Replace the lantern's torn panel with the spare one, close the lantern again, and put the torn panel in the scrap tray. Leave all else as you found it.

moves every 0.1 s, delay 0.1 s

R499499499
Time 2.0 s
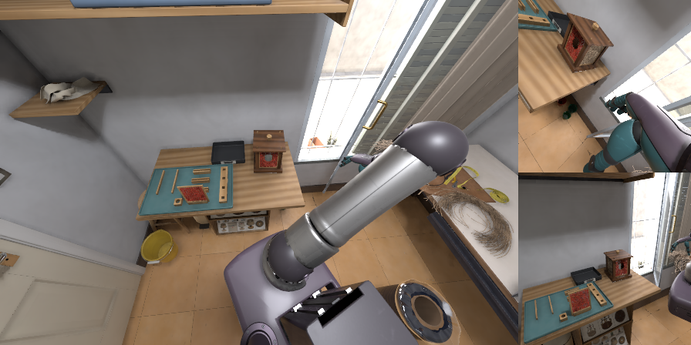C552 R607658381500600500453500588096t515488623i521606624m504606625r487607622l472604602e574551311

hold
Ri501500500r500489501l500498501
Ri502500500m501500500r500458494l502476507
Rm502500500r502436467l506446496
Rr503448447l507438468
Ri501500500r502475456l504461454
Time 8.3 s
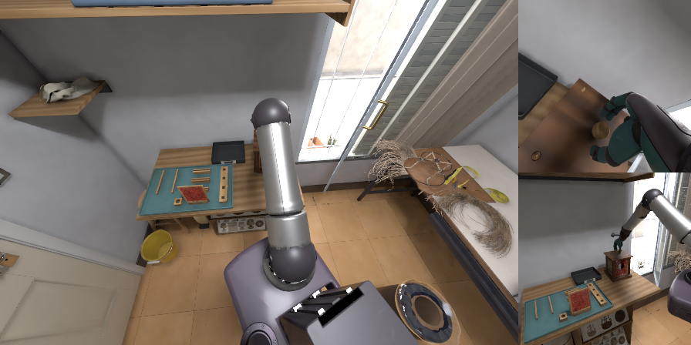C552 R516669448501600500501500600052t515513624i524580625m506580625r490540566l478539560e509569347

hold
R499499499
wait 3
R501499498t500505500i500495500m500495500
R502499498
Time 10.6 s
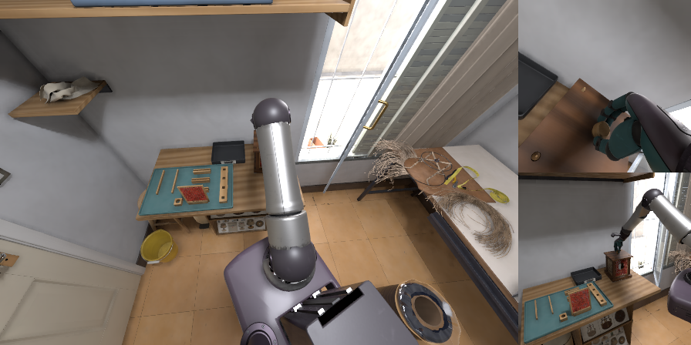C552 R517669448501600500501500600023t515528624i524565625m506566625r490540563l479539557e509568347

R500498498r500500497l500500498
R500496498
R500494499r500501497l500500498
R501492499
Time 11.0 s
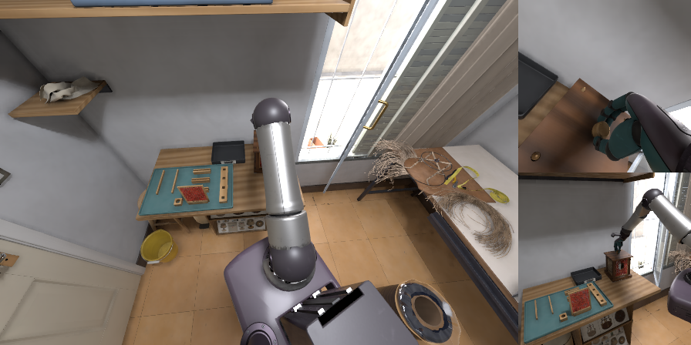C552 R517669448501600500501500600023t515528624i524565625m507566625r490540559l479539553e509568347

R501491499t501519494m499489496l500501498
R500491499r499501499
R500490499t502522492i498488496m499488495
R500490499t502525491i498487496m500487495r500501499l500501499
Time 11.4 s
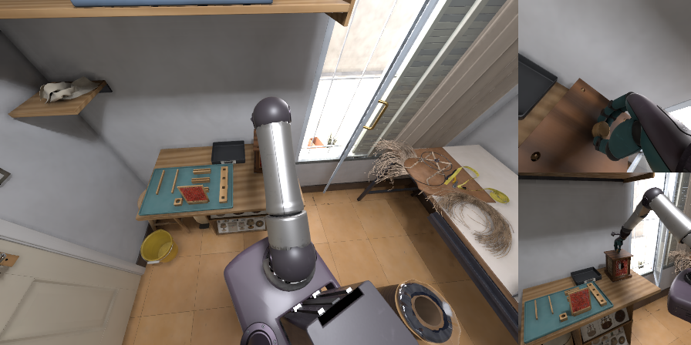C552 R517667448501600500501500600022t515528624i524565625m506565625r490541557l479540552e509567346

R501490499t502526490i498486495r500501499
R501491498l500501500
R500491499r500501499l500501500
R500491499
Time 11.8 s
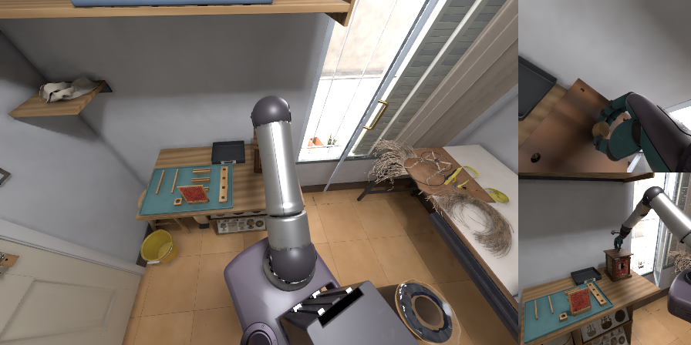C552 R517664448501600500501500600022t515528624i524564625m506566625r490542556l478541551e509566345

R500491499
R501491499
R501492499
R500493499
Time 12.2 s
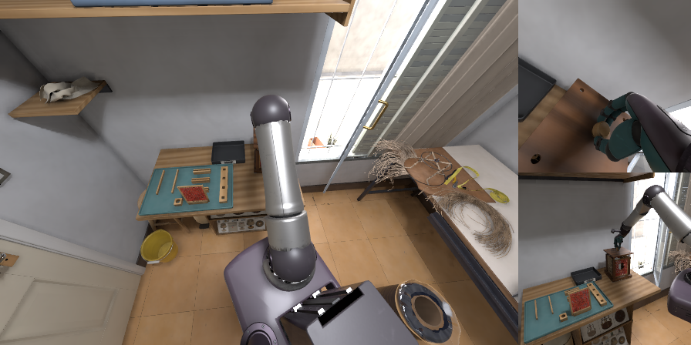C552 R517661448501600500501500600022t515528624i524564625m506566625r490543556l478542551e509565344

hold
R500497498
hold
hold
hold
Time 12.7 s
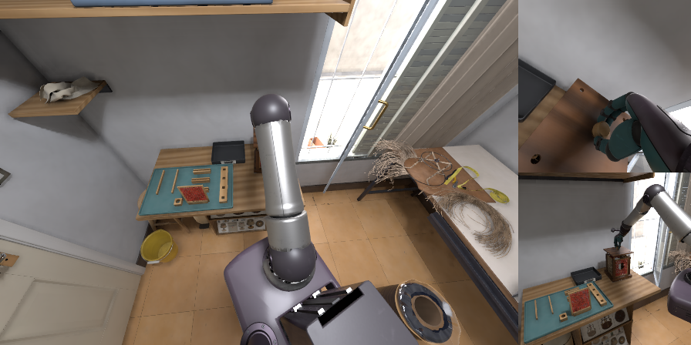C552 R517660448501600500501500600022t515528624i524564625m506566625r490543556l478542551e509564344

R500492498
R499486494
R496483482
R493486469t504525491m499486494
